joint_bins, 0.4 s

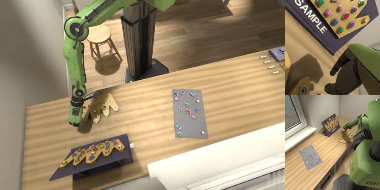R joints -56 76 61 -15 98, 163 -787 59, -22 -34 -91, 74 -67 8, 11, tips 15 28 124, 15 66 126, 7 44 69, -10 41 63. Torso joints 727. Base. Camera 579 -661 882, -29 30 -91, 71 71 0

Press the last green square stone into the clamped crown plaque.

159 123 169 89 78 43 128 126 128 128 131 128 128 128 129 128 128 129 128 128 128 128
